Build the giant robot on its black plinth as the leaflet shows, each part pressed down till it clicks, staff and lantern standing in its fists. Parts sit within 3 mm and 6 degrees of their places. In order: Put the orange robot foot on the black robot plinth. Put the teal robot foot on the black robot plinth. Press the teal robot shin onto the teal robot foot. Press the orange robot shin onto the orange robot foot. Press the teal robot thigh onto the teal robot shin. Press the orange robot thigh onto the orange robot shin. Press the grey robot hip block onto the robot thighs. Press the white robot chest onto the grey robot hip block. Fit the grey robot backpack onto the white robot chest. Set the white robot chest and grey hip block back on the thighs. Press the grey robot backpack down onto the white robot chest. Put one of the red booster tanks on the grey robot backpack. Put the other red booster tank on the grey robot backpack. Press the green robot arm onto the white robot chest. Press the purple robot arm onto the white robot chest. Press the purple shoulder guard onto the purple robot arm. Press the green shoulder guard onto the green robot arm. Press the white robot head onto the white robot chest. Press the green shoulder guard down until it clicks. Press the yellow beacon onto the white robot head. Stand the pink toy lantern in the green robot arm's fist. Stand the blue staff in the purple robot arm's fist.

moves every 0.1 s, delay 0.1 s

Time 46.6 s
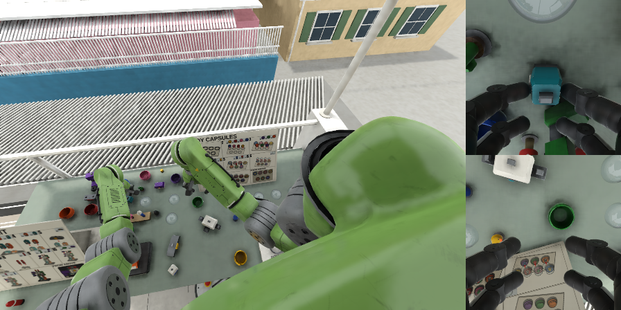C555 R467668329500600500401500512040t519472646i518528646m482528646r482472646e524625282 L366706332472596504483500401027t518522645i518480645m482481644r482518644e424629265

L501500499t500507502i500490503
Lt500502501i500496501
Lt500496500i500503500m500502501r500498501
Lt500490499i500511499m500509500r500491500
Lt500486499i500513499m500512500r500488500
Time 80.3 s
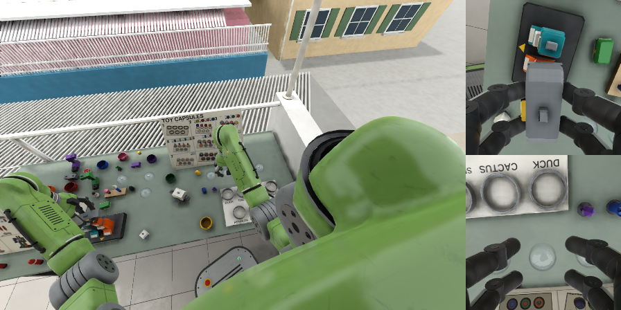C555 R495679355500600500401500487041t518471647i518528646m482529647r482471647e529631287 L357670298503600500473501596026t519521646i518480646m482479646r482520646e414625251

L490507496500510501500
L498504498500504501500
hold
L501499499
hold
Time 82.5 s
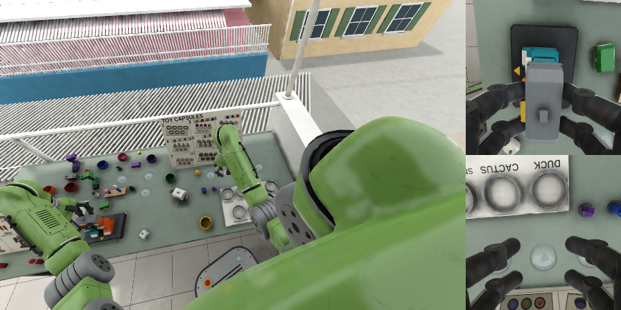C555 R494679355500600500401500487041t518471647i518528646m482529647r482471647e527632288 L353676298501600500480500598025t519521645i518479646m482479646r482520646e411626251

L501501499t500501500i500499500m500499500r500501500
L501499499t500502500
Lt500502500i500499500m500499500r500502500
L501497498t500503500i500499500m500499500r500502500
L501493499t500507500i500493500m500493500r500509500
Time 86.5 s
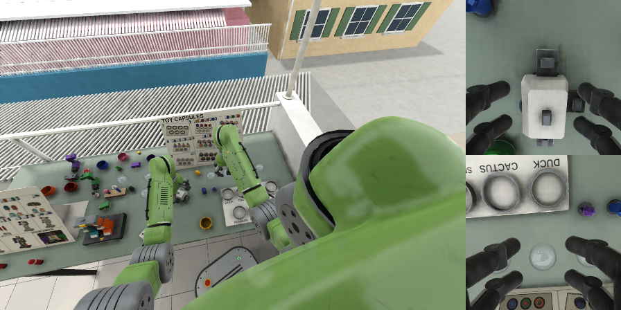C555 R495679355500600500401500487041t518471647i518528646m482529647r482471647e528631287 L435700335500600500462500408062t519539647i518461647m482461647r482539646e447639258

L500499499
hold
Lt500497500i500503500m500503500r500497500
Lt500495500i500505500m500505500r500495500
Lt500495500i500505500
Lt500495500i500505500m500505500r500495500
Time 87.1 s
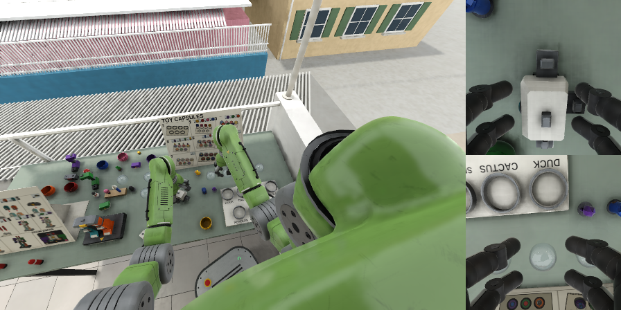C555 R495679355500600500401500487041t518471647i518528646m482529647r482471647e528631287 L435700335500600500462500408054t519535647i518465647m482465647r482535646e447639258

Lt500495500i500505500m500505500r500495500
Lt500495500i500505500m500505500r500495500
Lt500495500i500505500m500505500r500495500
Lt500494500i500505500m500505500r500495500
Lt500494500i500505500m500505500r500495500
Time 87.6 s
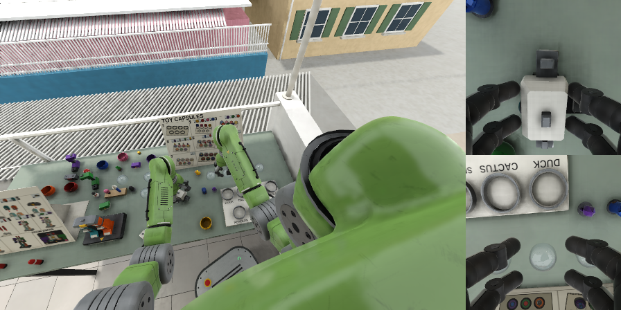C555 R495679355500600500401500487041t518471647i518528646m482529647r482471647e528631287 L435700335500600500462500408041t519528647i518471647m482472647r482528646e447639258

Lt500499500i500501500m500501500r500501500
Lt500489496i500516495m500515495r500486496
Lt500479492i500531488m500530488r500470489
Lt500471487i500541480m500540481r500460481
L500495499i500540481
L498490498500501500500r500462482
L492484495500506500500
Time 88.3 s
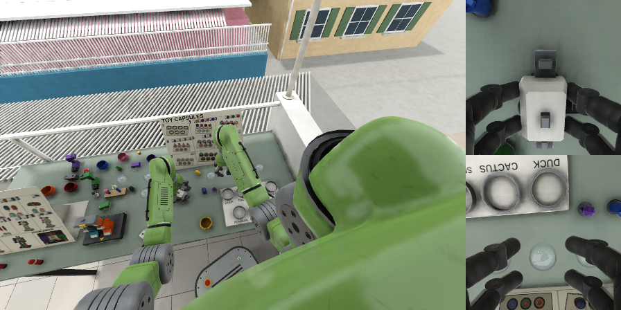C555 R495679355500600500401500487041t518471647i518528646m482529647r482471647e528631287 L435699335500600500461500408036t519525646i518473646m482474646r482526646e446639258

L485478492500513500500
L474473487500523500500
L465472482500532500500
L458472478499538500500
L455472477499542500500
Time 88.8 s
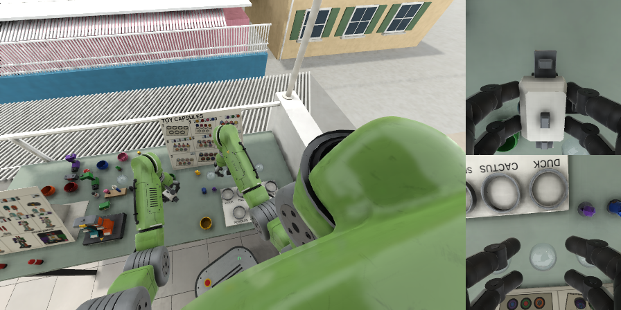C555 R495679355500600500401500487041t518471647i518528646m482529647r482471647e528631287 L422686329500600501429501430036t519525646i518473646m482474646r482526646e441640255

L453472477499543500500
L453473477499542501500
L453472477500543501500
L454472477499543501500
L454472476499543501500
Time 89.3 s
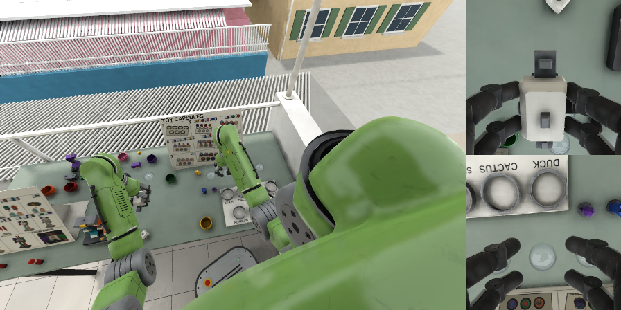C555 R495679355500600500401500487041t518471647i518528646m482529647r482471647e528631287 L397672317501600501400500502035t519525646i518473646m482474646r482525646e431635253

L454472476499542500500
L454473476499543500500
L453474476500544501500
L453479476500544501500
L454486477500543501500
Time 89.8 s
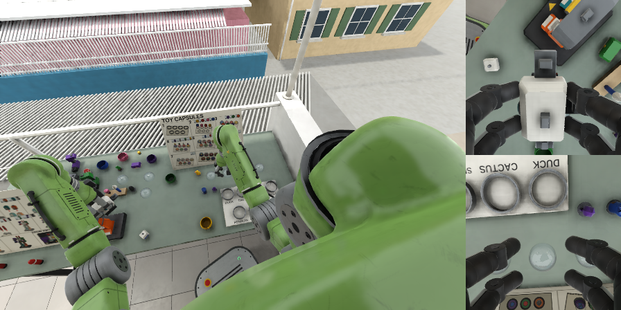C555 R495679355500600500401500487041t518471647i518528646m482529647r482471647e528631287 L371658305501600500433501574035t519525646i518473646m482474646r482525646e419620252

L460494480500538501500
L468501484500530501500
L481505490500518501500
L492505495500509501500
L499502498
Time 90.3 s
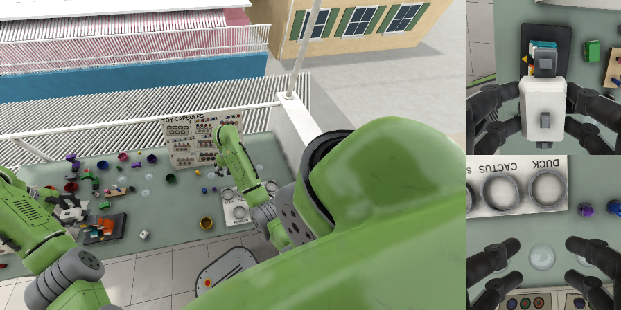C555 R495679355500600500401500487041t518471647i518528646m482529647r482471647e529631287 L354657297501600500481501598035t519525646i518473646m482474646r482525646e412616251

hold
L502499499501500501500
L501499499
L501499499500500500500
hold
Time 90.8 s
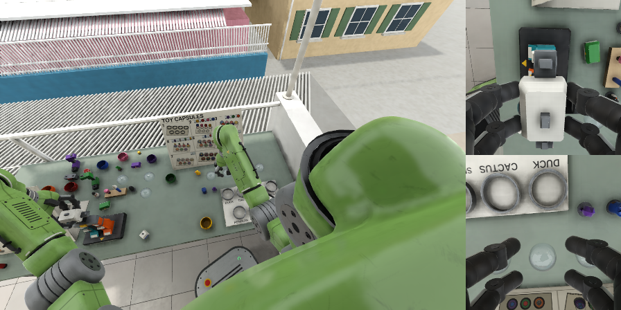C555 R495679355500600500401500487041t518471647i518528646m482529647r482471647e528631287 L354658297501600500482500598035t519525646i518473646m482474646r482525646e412616251

hold
Le502480499
Le502480499
hold
L502498499
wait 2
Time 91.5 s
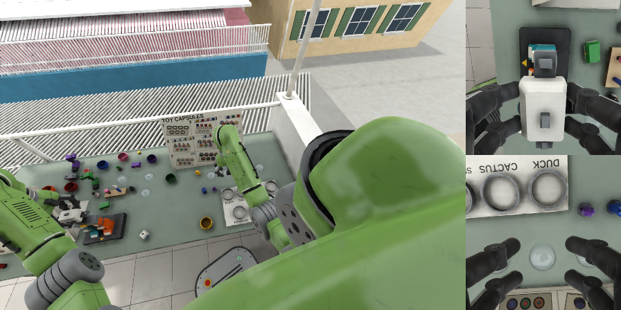C555 R495679355500600500401500487041t518471647i518528646m482529647r482471647e529631287 L354657297501600500482500598035t519525646i518473646m482474646r482525646e412616251

hold
L501501500
L500503500500501500500
L500506500500502500500
L500510499
L501511499
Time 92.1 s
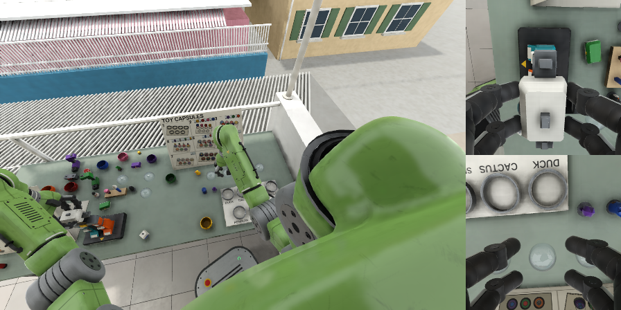C555 R495679355500600500401500487041t518471647i518528646m482529647r482471647e529631287 L354661297501600500484501599035t519525646i518473646m482474646r482525646e412618251

L501508499
L501508499
L501508499
L501509499
hold
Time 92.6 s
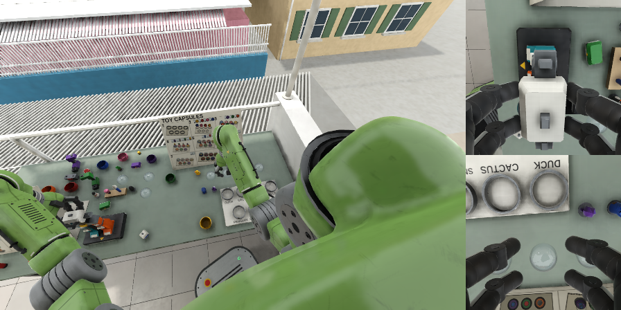C555 R494679355500600500401500487041t518471647i518528646m482529647r482471647e527632288 L353662298500600500484500599035t519524646i518473646m482474646r482525645e411619251

L501510499
hold
L501510498
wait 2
R491498497501500500500t500495500i500505500m500505500r500495500 L501507498t500486495i500522493m500521493r500480493
R481496494503500500500t500490500i500511500m500510500r500490500 L501504498t500501500i500501500m500501500r500499500
R468494490505500501500i500510500 L501502499i500499500m500499500r500501500
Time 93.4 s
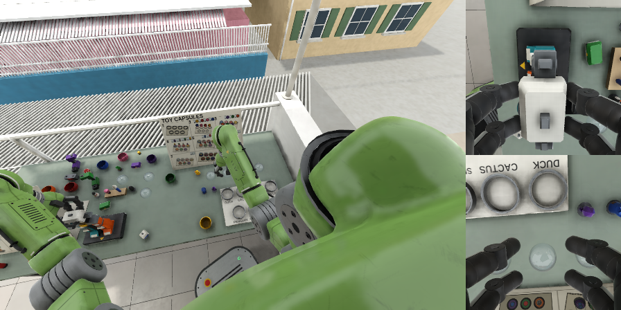C555 R492678354500600501401500487046t518469647i518531646m482531647r482469647e527632287 L353662298500600500484500599036t519525646i518473646m482474646r482526646e411619251

R456493486506500501500 L501500499t500501500i500499500m500499500r500501500
R446495483508500501500 L501499498t500501500i500499500m500499500r500501500
R442498481509500502500 L501497498t500502500i500499500m500499500r500502500
R445502482508500502500m500501500 L501493499t500509500i500493500m500492500r500508500
R451505484507500502500 L501488499t500509500i500493500
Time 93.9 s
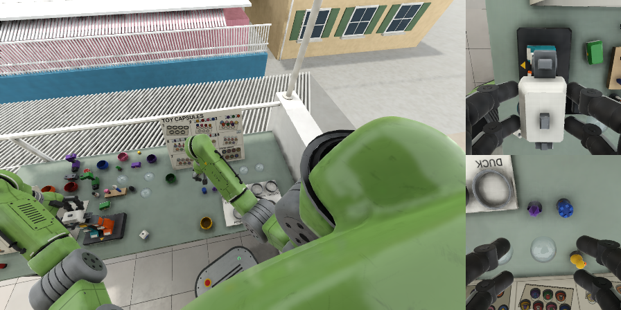C555 R469676348499599513401501487061t518462647i518539646m482538647r482461647e522634286 L354662297501600500484500599042t519528646i518470646m482471646r482528646e412618251

R464505488505500502500 L502481498m500494501r500506501
R478504492503500502500 L502475494t500502501
R491502496 L502476484500501500500
L501482472
L501491457500502499500
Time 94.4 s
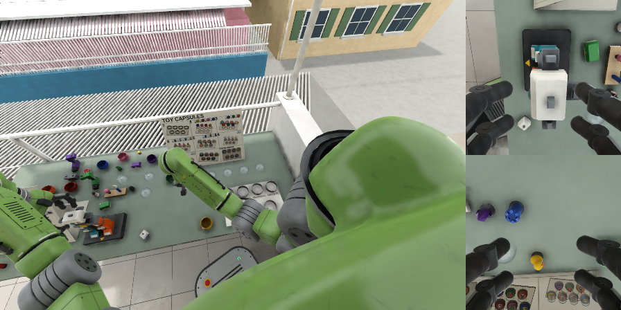C555 R452679342498598521401501488061t518462647i518539646m482539647r482461647e516635286 L354651292500600500485500599057t519536647i518464646m482463647r482536647e413613247

L501500447500503499500
L500506442499503500500
L500508441499503500500
L500508440499503499500
L500508441499503499500
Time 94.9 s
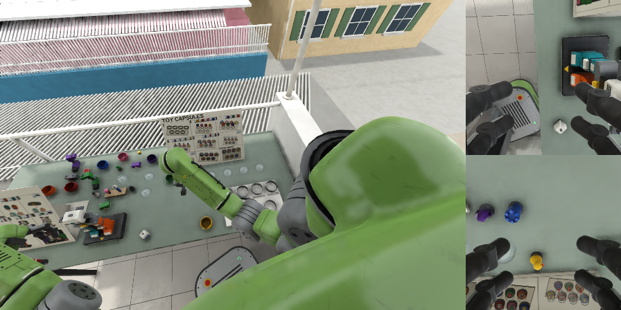C555 R452679343498598521401500488061t518462647i518539646m482539647r482461647e515635287 L353652264501600501490499599057t519536647i518463646m482463647r482536647e420615232

L500508445499503500500
Re499501500 L501507451e512491483
L501505464499502500500e508491488
L501503477
L501501489
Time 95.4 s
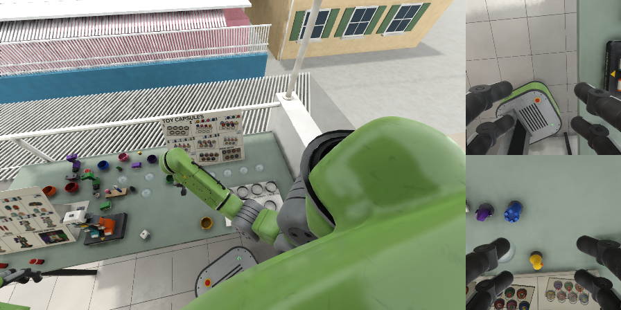C555 R452680343497598521401500487062t518462647i518539646m482539647r482461647e515636287 L353657239501600501494499600057t519536647i518463646m482463647r482536647e425614224

hold
hold
hold
hold
hold
